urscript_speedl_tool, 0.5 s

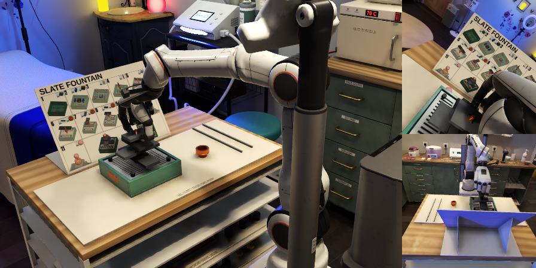R -225 599 1235, -1 100 0, -65 -1 76, 28, tips 23 33 157, 23 101 158, 9 64 89, -15 61 79, -31 59 72. Base. Camera 740, -2 43 90, 100 5 0

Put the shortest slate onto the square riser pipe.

speedl(in_tool([0.000, 0.000, 0.000, 0.00, 0.00, 0.00]), a=5)
rq_move(192)
set_thumb([0.001, -0.019, 0.022])
set_index([-0.004, 0.017, 0.021])
set_middle([0.000, 0.000, 0.000])
set_ring([0.000, 0.000, 0.000])
set_little([0.000, 0.000, 0.000])
set_base([0.000, 0.000, 0.000])
